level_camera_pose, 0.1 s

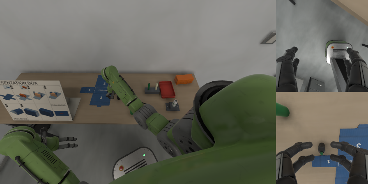R -157 692 426, 0 100 0, -100 0 2, 42, tips 18 -30 132, 18 28 130, -18 28 130, -18 -28 130. L -420 658 71, 0 100 0, 90 0 45, 126, tips 18 74 147, 18 -74 147, -18 -74 147, -18 74 147. Base. Camera 747, 0 83 56, 100 0 0
R461673356500600500400500502042t500500500i500500500m500500500r500500500 L395664268500600500590500545126t500500500i500500500m500500500r500500500 B500500500

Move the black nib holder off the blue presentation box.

R461673357500600500400500502039t500503498i500497499m500497499r500503499 L395665268
